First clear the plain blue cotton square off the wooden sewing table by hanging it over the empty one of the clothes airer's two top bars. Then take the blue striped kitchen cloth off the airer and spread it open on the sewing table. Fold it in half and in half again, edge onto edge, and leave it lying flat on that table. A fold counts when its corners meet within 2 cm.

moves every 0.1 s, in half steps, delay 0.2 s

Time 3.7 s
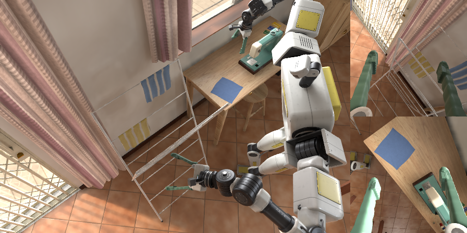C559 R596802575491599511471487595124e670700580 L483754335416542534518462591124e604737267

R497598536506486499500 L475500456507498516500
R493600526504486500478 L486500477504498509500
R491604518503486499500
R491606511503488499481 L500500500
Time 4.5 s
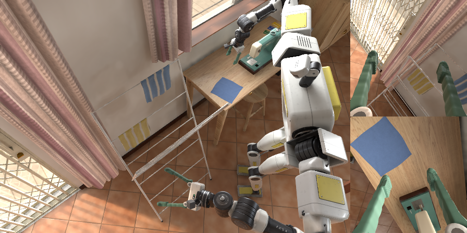C559 R593847585490599511452485586074e661729594 L476754322410526535522459589124e613747263

R487604501504488498500
R486600500503488499483
R488592500501488498500
R490574501503490499492
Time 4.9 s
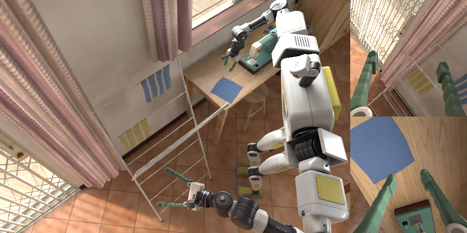C559 R590872585491599511442486580044e656758597 L476754322410526535522459589124e613747263

R493550500502494501500
R497528501
R499512502
hold
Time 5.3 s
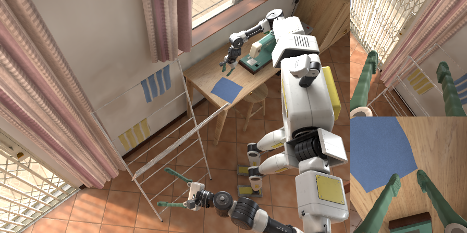C559 R588884584491599510438486577036e655770596 L476754322410526535522459589124e613747263

hold
R498518503498500496500
R496540510494500494500
R493558515491500492500
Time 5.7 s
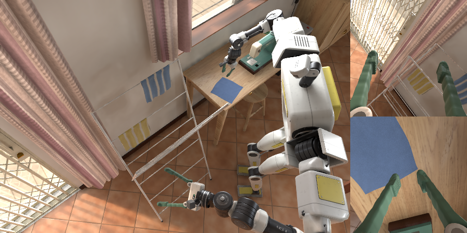C559 R588885585491599511438486577036e655770596 L476754322410526535522459589124e613747263

R493564519489500491500
R496560514491500492500
R496550510493500496500
R497540505497500498500
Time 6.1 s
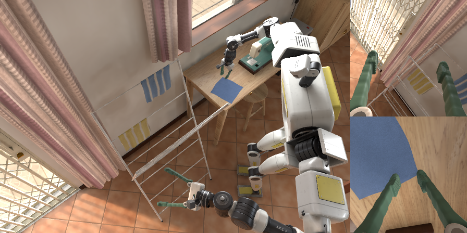C559 R587899588498600502437497578036e651785592 L476754322410526535522459589124e613747263

R501532503499500497500
R499528502
R499526502
R500518500
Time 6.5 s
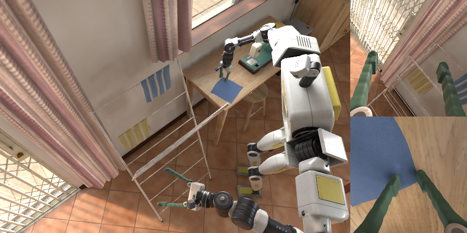C559 R587906589500600500437500578036e649790590 L476754322410526535522459589124e613747263

hold
hold
hold
R502510501500500500490
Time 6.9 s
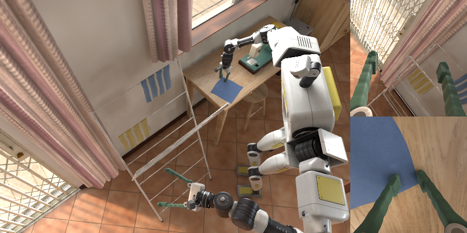C559 R587908589500600500437500578035e648792589 L476754322410526535522459589124e613747263

R502510501502500501490
R502510501502500501490
hold
R499508502502500501490
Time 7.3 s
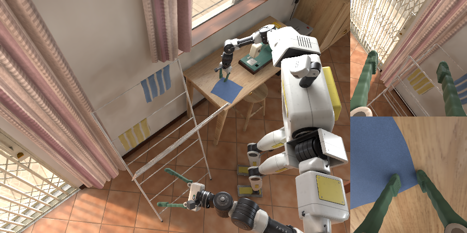C559 R587908589501600500437501578027e648792589 L476754322410526535522459589124e613747263

R499508502502500501490
R499508502502500501490
hold
R501508503500500500492
R501508503500500500492
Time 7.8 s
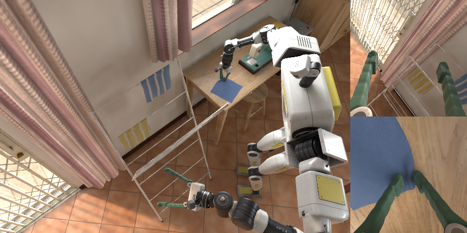C559 R587908589500600500437500578016e648792589 L476754322410526535522459589124e613747263

hold
R500504500502500501495
hold
hold
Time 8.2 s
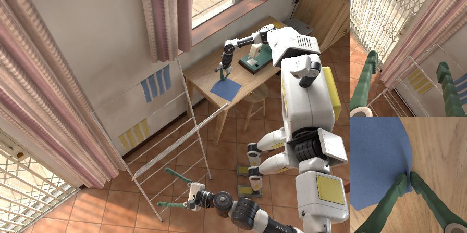C559 R587909589500600500437501578003e648793589 L476754322410526535522459589124e613747263

hold
hold
hold
hold
hold
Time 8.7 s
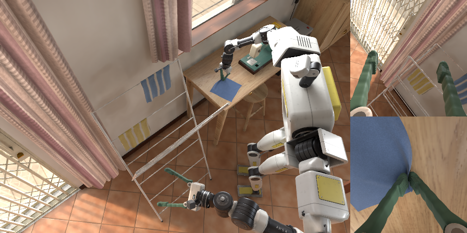C559 R587909589500600500437500578002e648792589 L476754322410526535522459589124e613747263

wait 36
R500500500
R498482496
R493458489
R489430484
R486410477
R485400474
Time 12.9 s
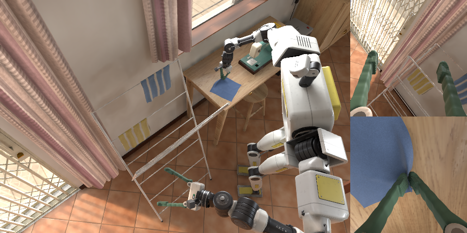C559 R585900587500600501437499578002e649788591 L476754322410526535522459589124e613747263

R482398472e490450515
R482398472e483442515
R484400473e483448513
R488424478e487464509
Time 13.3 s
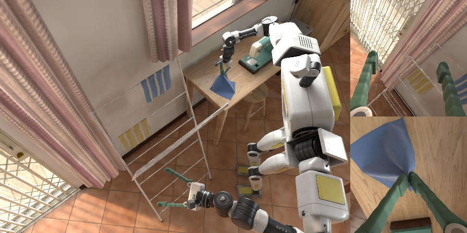C559 R581878581499600501437499578002e648776594 L476753322410526534522459589124e614747263

R490448482497500501500e491478504
R490458482e493482503
R491458485e491480504
R492460483497500501500e491476504
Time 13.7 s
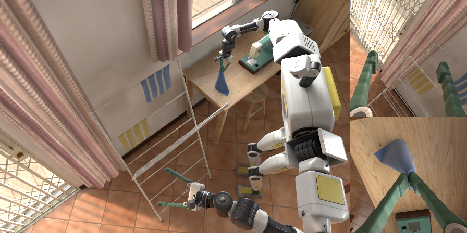C559 R579864576498600500437499578002e646770596 L476753322410526535522459589124e614747263

R490464482e491472504
R492466483499500502500e493472503
R491468485499500502500e492474502
R492468483e492474502
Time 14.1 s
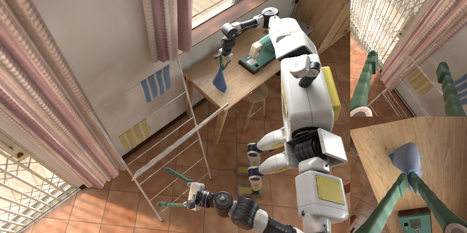C559 R577856573497600500437499578002e644764596 L476754322410526534522459589124e613747263

R492470483499500502500e492476502
R491468480499500502500e496476502
R489466479498500503500e493476500
R489462476498500503500e493474500
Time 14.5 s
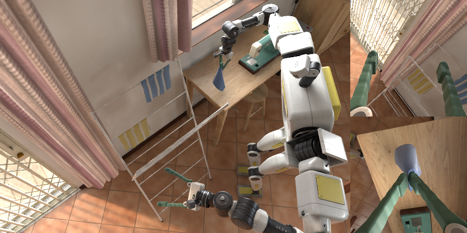C559 R575849569496600499437498578002e642759597 L476754322410526534522459589124e613747263

R490464475496500502500e493478500
R488464474496500502500e493478500
R484458469497500505500e487472499
R481448459499500506500e487470499
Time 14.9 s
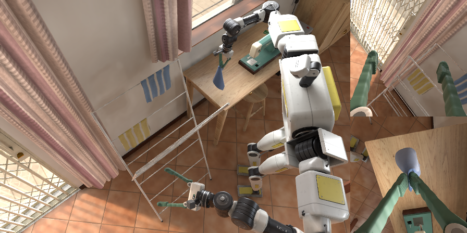C559 R573841564493600497437498578002e641754597 L476754322410526535522459589124e613747263

R479440451496500507500e479468496
R474434444495500508500e477464495
R471426437494500510500e475460494
R469422433494498510500e470454491
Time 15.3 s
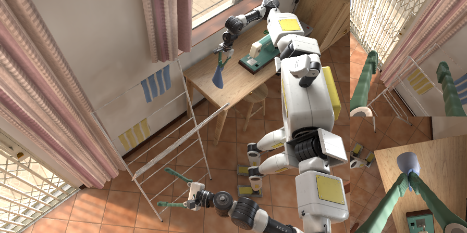C559 R568829553487599495438496578002e637746596 L476754322410526535522459589124e613747263

R467420432494498510500e472442487
R468420430493500512500e478432482
R472422433494500513500e479436480
R470420434494500513500e479442480
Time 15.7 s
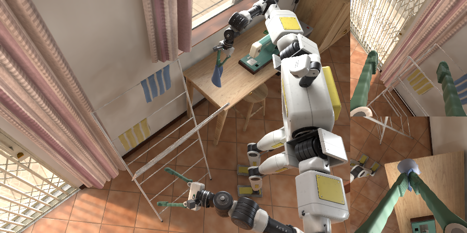C559 R561811539479597491438494578002e631734593 L476754322410526535522459589124e613747263

R469422433494500510500
R467420432494500510500
R467420432493500512500
R469420433493498512500
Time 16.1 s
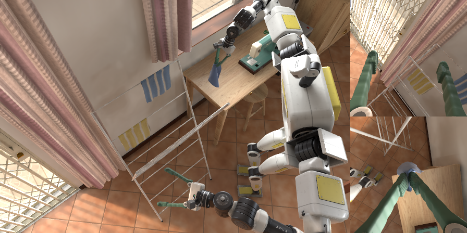C559 R554794524470595488439491579002e624722588 L476754322410526535522459589124e613747263

R470420431494498513500
R468422430494500513500e476446463
R466424429493500512500e477448462
R466430427492498509500e474454462
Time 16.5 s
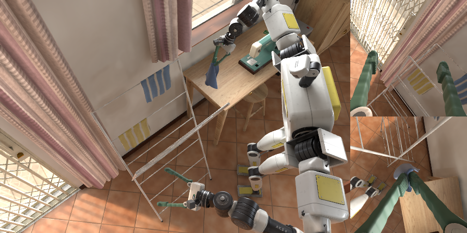C559 R547776509461591484440488579002e619711581 L476754322410526534522459589124e613747263

R463436423492496509500e463466460
R459440418492494509500
R456446416490494508500
R455452413489492507500
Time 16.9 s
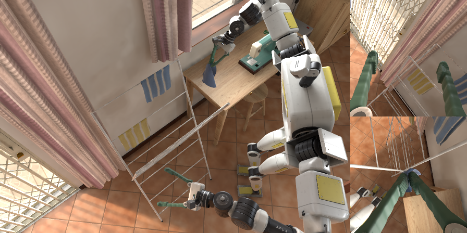C559 R541763494457588479439489578002e613703574 L476754322410526534522459589124e613747263

R456460409487490506500
R454468407485490505500e458488455
R451474405486490503500e455490451
R451480405486488503500e453498451
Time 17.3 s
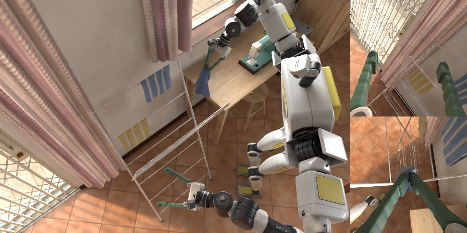C559 R530753472455583468434494575002e601698560 L476754322410526534522459589124e613747263

R449484404485488502500e452506453
R449480404485486502500e454506452
R451482405486486503500
R455482410486488503500
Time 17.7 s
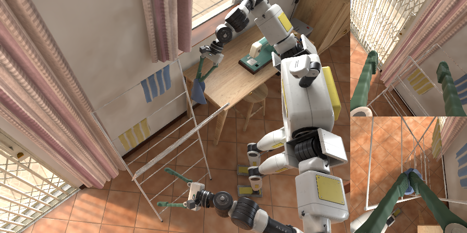C559 R518748451459579455427501568002e590697548 L476754322410526534522459589124e613747263

R457486419486490503500
R466490438489492503500
R478492460
R489494479496498502500
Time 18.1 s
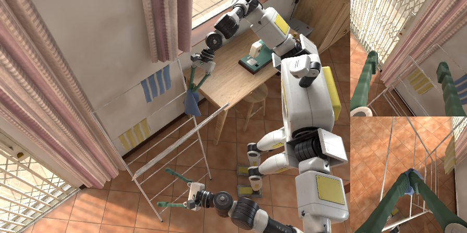C559 R509745434462575446422505562002e581700537 L476754322410526534522459589124e613747263

hold
hold
hold
hold
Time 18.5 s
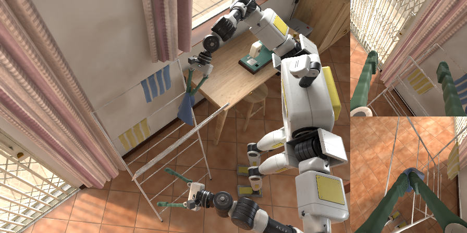C559 R508745431462573444421506561002e580700535 L476754322410526534522459589124e613747263

hold
hold
hold
hold
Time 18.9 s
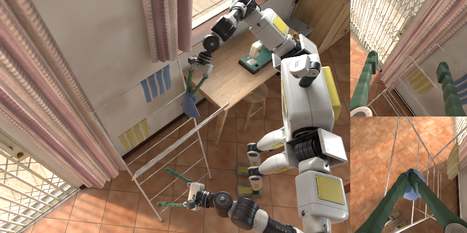C559 R508745431462574444421506561002e580700535 L476754322410526535522459589124e613747263

hold
hold
hold
hold
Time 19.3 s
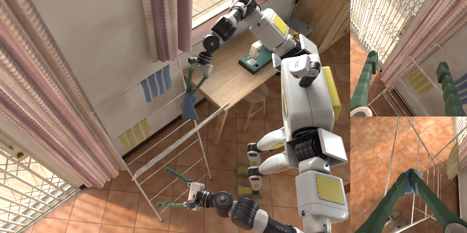C559 R508745431462574444421506561002e580700535 L476754322410526535522459589124e613747263

hold
hold
hold
hold
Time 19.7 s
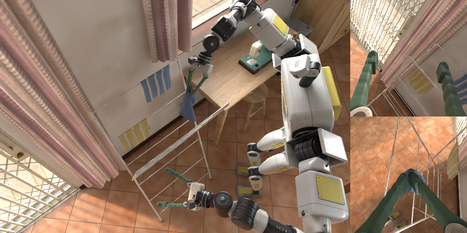C559 R508745431462574444421506561002e580700535 L476754322410526535522459589124e613747263

hold
hold
hold
hold
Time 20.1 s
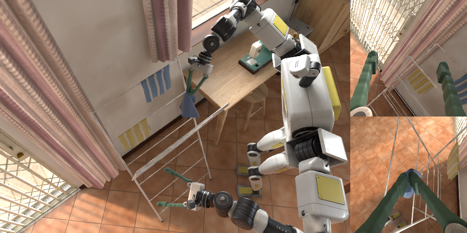C559 R508745431462574444421506561002e580700535 L476754322410526535522459589124e613747263

hold
hold
hold
hold
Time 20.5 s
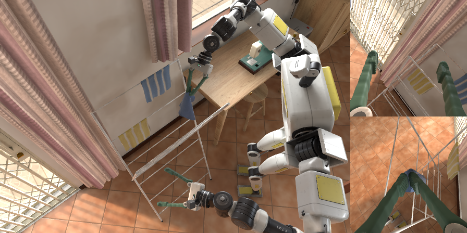C559 R508745431462574444421506561002e580700535 L476754322410526535522459589124e613747263

hold
hold
hold
hold
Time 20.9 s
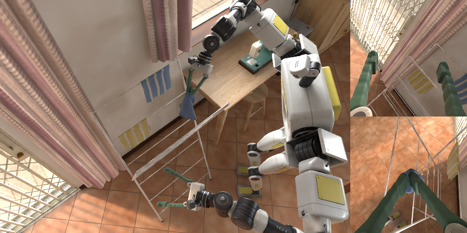C559 R508745431462574444421506561002e580700535 L476754322410526535522459589124e613747263

hold
hold
hold
hold
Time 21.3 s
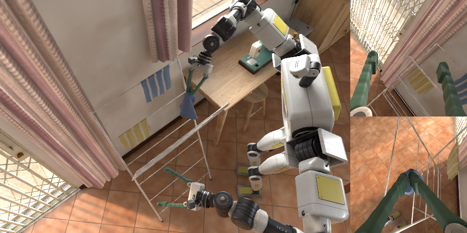C559 R508745431462574444421506561002e580700535 L476754322410526535522459589124e613747263

hold
hold
hold
hold
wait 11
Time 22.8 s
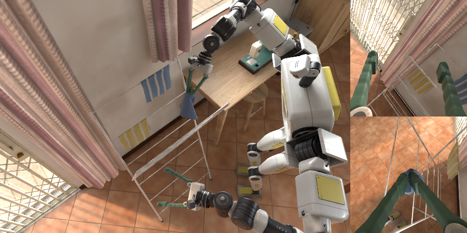C559 R508745431462574444421506561002e580700535 L476754322410526535522459589124e613747263

hold
hold
hold
hold
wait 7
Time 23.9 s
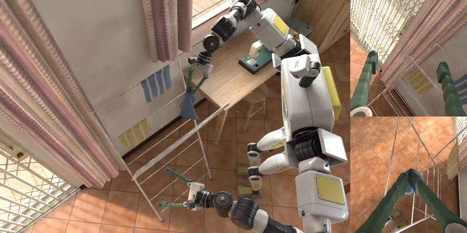C559 R508745431462574444421506561002e580700535 L476754322410526535522459589124e613747263

hold
hold
hold
hold
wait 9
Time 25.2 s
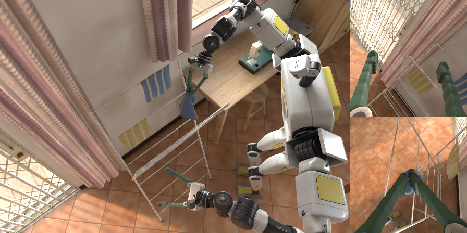C559 R508745431462574444421506561002e580700535 L476754322410526535522459589124e613747263

hold
hold
hold
hold
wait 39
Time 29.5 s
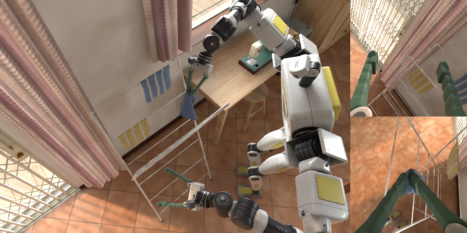C559 R508745431462574444421506561002e580700535 L476754322410526535522459589124e613747263

hold
hold
hold
hold
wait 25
